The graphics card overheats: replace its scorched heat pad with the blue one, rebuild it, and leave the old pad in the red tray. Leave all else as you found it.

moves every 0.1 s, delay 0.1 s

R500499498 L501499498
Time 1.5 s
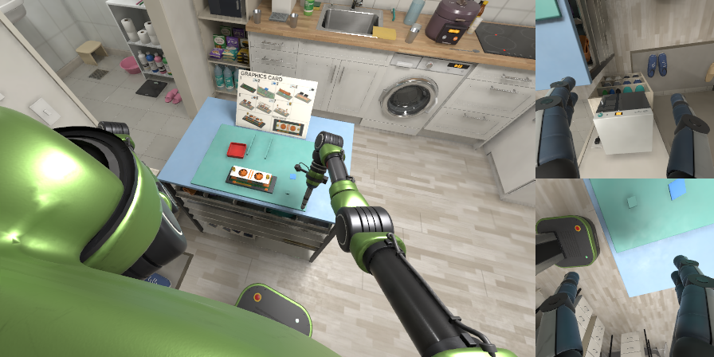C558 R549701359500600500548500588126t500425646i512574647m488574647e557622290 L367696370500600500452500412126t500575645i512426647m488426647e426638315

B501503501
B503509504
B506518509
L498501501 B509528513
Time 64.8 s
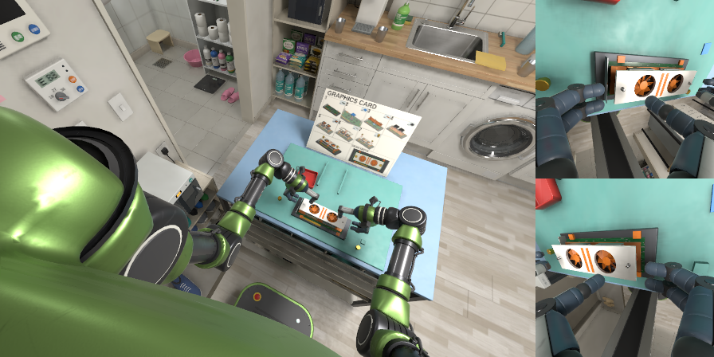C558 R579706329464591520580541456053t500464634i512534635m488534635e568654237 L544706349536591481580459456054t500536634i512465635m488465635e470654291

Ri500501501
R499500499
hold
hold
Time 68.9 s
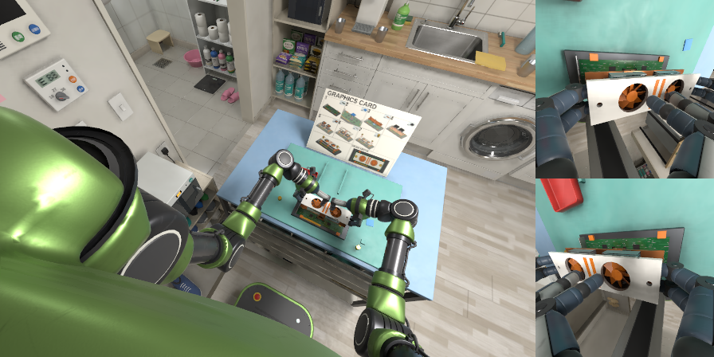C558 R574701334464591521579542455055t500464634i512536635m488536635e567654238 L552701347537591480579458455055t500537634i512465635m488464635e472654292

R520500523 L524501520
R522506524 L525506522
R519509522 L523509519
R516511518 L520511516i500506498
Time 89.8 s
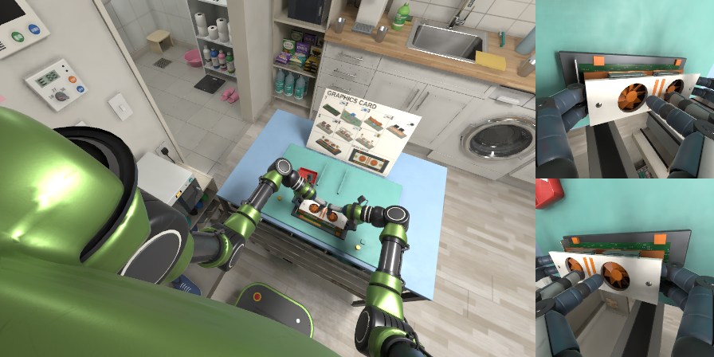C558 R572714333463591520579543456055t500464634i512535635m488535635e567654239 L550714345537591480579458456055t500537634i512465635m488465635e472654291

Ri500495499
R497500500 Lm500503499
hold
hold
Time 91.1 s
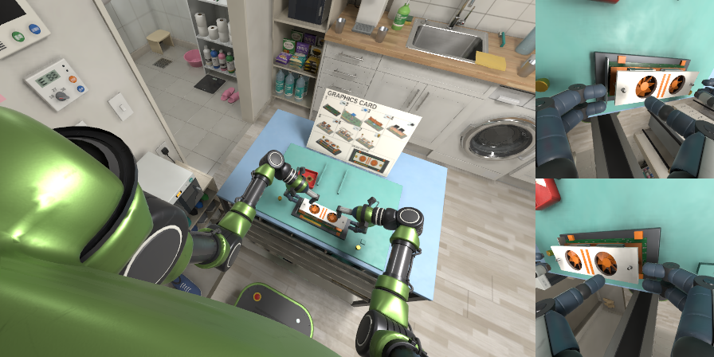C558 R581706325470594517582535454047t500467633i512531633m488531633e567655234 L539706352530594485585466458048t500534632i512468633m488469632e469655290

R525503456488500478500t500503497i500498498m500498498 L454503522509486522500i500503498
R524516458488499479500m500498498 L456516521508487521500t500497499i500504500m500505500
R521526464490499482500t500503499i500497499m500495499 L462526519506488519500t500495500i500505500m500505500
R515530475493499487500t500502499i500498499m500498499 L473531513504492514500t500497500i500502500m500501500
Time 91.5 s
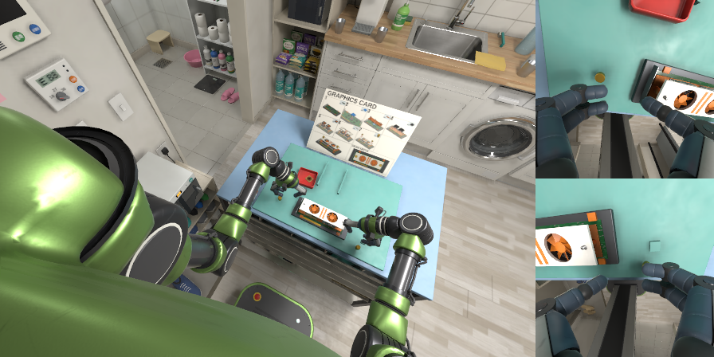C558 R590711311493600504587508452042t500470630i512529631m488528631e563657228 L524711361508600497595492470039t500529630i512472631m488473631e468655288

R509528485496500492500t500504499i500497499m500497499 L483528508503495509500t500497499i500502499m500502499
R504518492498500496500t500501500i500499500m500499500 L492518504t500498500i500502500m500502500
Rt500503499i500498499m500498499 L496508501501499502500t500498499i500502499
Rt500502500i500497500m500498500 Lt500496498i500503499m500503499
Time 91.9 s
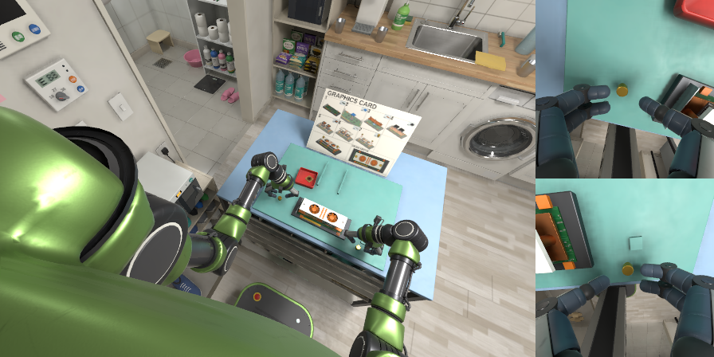C558 R593718307500600500588501452036t500473629i512527631m488525630e561657226 L519718363500600500597500475034t500526629i512475630m488476630e467655288

Ri500498500m500499500 Lt500500501i500500501m500500501
Lt500500501i500500501m500500501
Rt500502500i500499500m500499500 Li500500501m500499501
R499503499t500500501 L500502499
R499508499 L500507498
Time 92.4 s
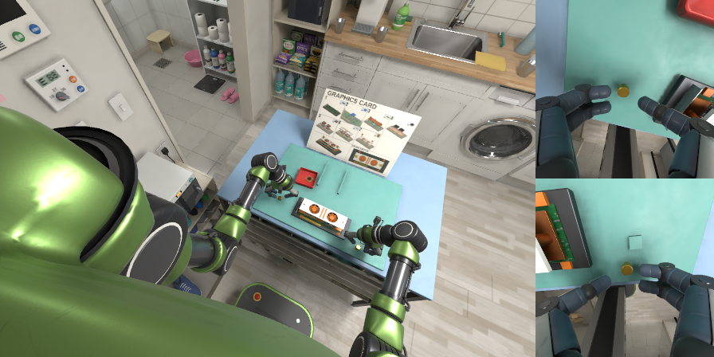C558 R593718307500600500588500452032t500475629i512525630m488524630e562657226 L519718363500600500597500475032t500525629i512476631m488476631e467655289

R499513498t500501500 L500512498t500499499i500501499m500502499
R500515498t500504498i500497499m500498499 L500515498t500495498i500503498m500504498
R500515499t500505500i500495500m500496501 L500515499t500499500i500501500m500501500
R500512499 L500512499t500497499i500502499m500502499
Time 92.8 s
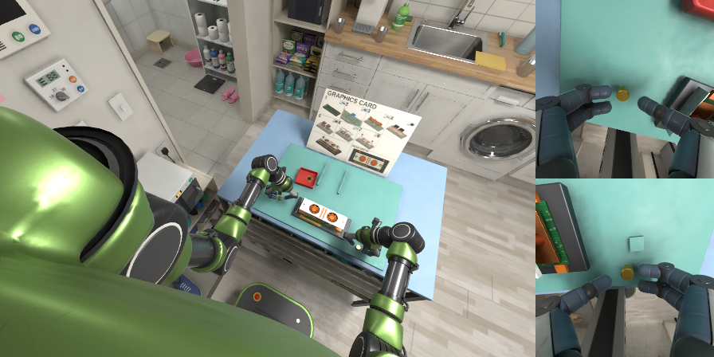C558 R592723307500600500588500452029t500477629i512523630m488523630e562657226 L519723363500600500597500475028t500523628i512477630m488478630e468655289

R500508500t500502500i500499500m500499500 L500508499t500498501i500502501m500502501
R499504499t500501500i500498500m500498500 Lt500498500i500501500m500501500
Lt500495498i500503499m500504499
L499500499t500500501i500501500m500501500
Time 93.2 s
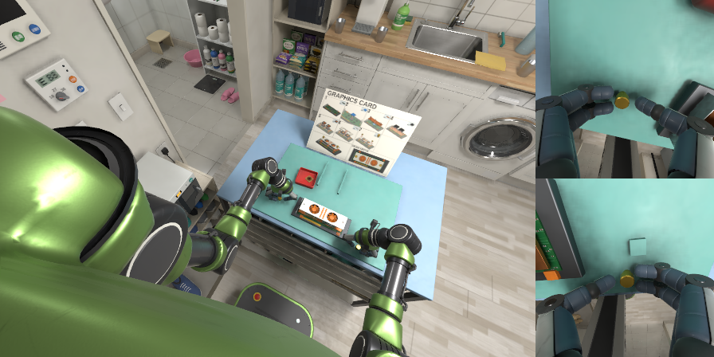C558 R592726307500600500588500452023t500480629i512520630m488520630e562657226 L519725362500600500597500475025t500521629i512479630m488479630e468655289

Ri500500501 Lt500498499i500502499m500502499
Rt500504498i500498499m500498499 Lt500499502i500502501m500502501
Rt500501500i500499500m500499500 Lt500499500i500501500m500501500
Rt500504498i500496498m500496498 Lt500496498i500503499m500503499
Rt500500501i500499500m500499500 L500500499t500499500i500500501m500501500
Rt500502500i500498500m500498500 Lt500497499i500502500m500503500
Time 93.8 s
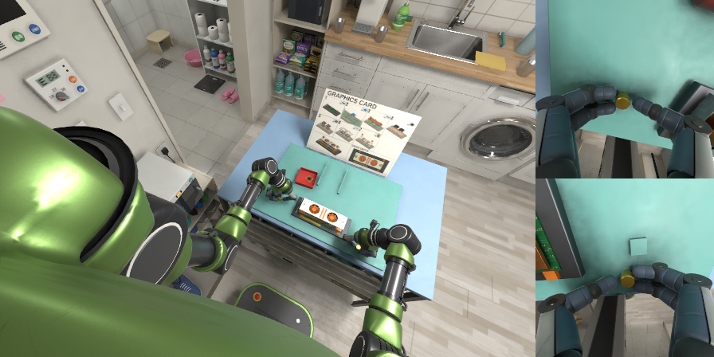C558 R592726307500600500588500452017t500483628i512517629m488517629e562657226 L519726363500600500597500475017t500517628i512482629m488483630e468655289

Rt500501501i500498501m500498501 Lt500499502i500502501m500502501
R500500499500499500500t500504501i500496501m500496501 L500499499500499500500t500497502i500504501m500504501
Rt500504501i500496501m500496501 Lt500497501i500504500m500504500
R500500499500500500500t500504500i500495500m500495500 L499499499500500500500t500495500i500505500m500505500
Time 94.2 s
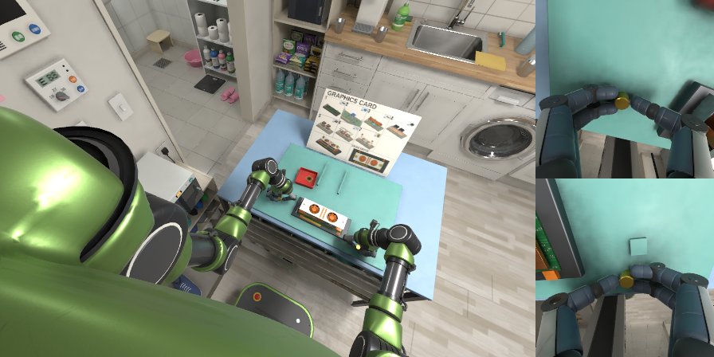C558 R592726307500600500588500452012t500485629i512514631m488514631e562657226 L519726362500600500597500475012t500514630i512485631m488486631e468655289

Rt500499500i500501500m500495500 Lt500497500i500505500m500505500
R499499499500500500500t500501499i500498499m500499499 L499499499500500500500t500498498i500501499m500501499
R499498499500499500500t500505497i500496498m500497498 L500498499500499500500t500495496i500503497m500503497
R499497500t500508496i500494497m500497497 L500497499t500491494i500506496m500505496
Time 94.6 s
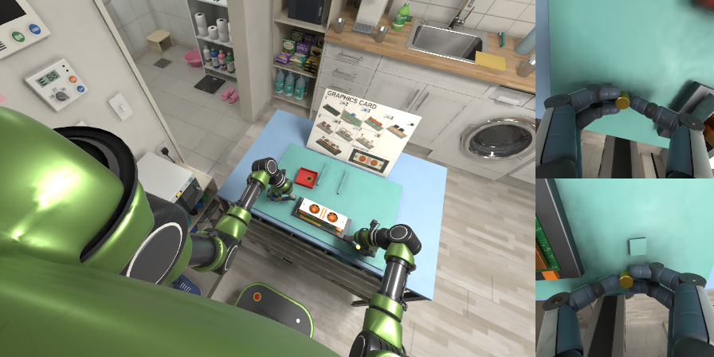C558 R592726307500600500588500453010t500486629i512514631m488512631e562657226 L519726362500600500597500475009t500513629i512486631m488488630e468655289

R500494500 L500494500
R500489499m500496498 L500490499
R500489499 L499489499m500506497
R500492499 Li500507497
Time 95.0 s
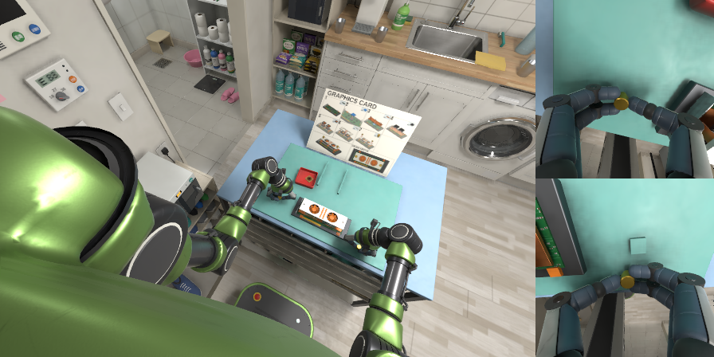C558 R592723307500600500588500453008t500488628i512513631m488512630e562657226 L519723362500600500597500476007t500511628i512486630m488488630e467655288

L499496499
hold
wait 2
R499499499 L500498499
R499494499e500495500 L500494499e500495501
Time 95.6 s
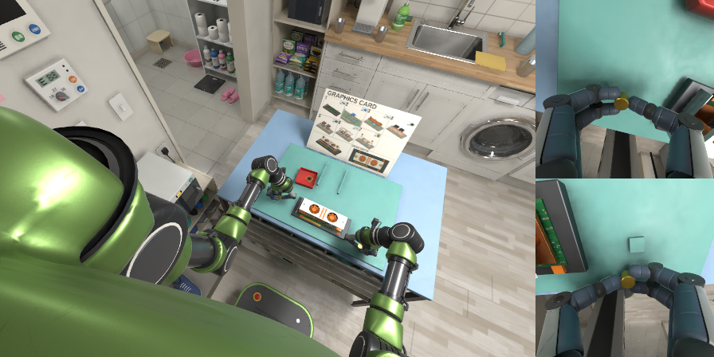C558 R593722307500600500588500453008t500488628i512513630m488512630e562657226 L519722362500600500597500476007t500511628i512486630m488488630e467655288

R499486499e500487500 L500486499e500487501
R500479499e500480501 L500479499e500480501
R500478499e501477501 L499478499e500477501
R500482499e501482501 L499482499e500482501
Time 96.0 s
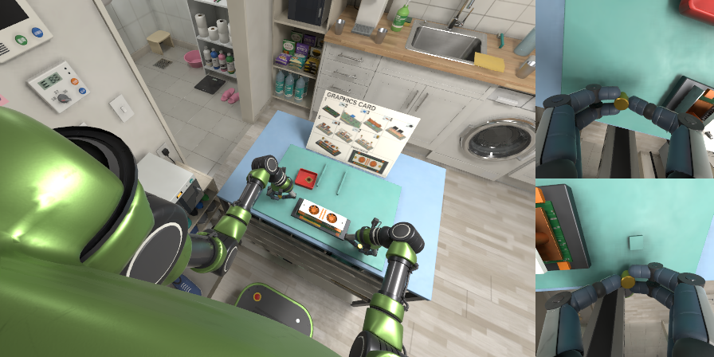C558 R592722307500600500588500453008t500488628i512513630m488512630e562656226 L519722362500600500597500476007t500511628i512486630m488488630e467654288

hold
hold
hold
R497495503500496500500 L504495498500496500500
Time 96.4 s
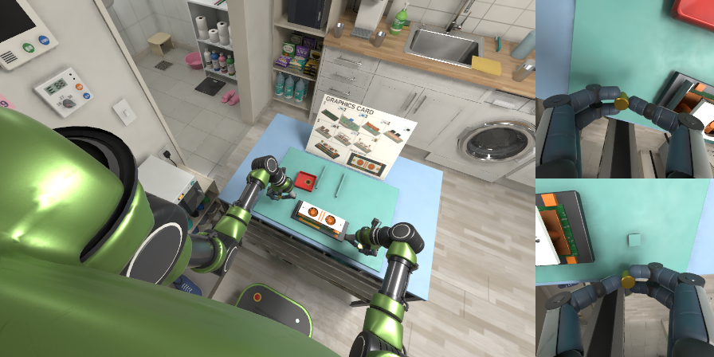C558 R593722307500600500588500453008t500488628i512513630m488512630e562657226 L519722362500600500597500476007t500511628i512486630m488488630e467655288

R494490507500492500500 L509490495501492500500
R491484513500486500500 L516484492501486500500
R488481518500481500500t500504498 L521482488500481500500t500494497
R485482524500475500500 L527482486500475500500
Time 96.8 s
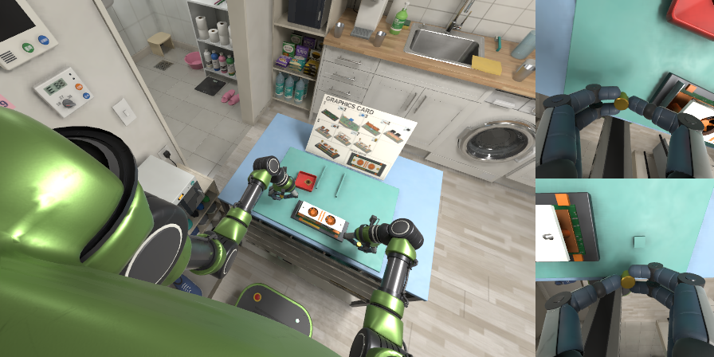C558 R591719310500600500593500463008t500488628i512513630m488512630e563656230 L523719361500600500599500487007t500511628i512486630m488488630e467656285

R482485529500471500500 L532485484500471499500
R480490531500468500500 L535491483501468500500
R480495531500468500500 L535496483501468500500
R482499528500471500500 L532499484501471500500
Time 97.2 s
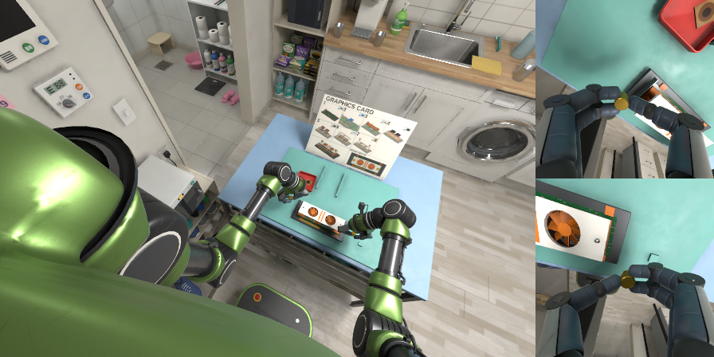C558 R585714320500600500600500496008t500488628i512513630m488512630e567653242 L534714356499600500598501521007t500512628i512487630m488488630e467656281

R484501524500475500500 L527501485500475499500
R488503517500481500500 L520504488500481499500
R491505511500487501500 L514505492500487499500
R495504506 L508504495501493499500
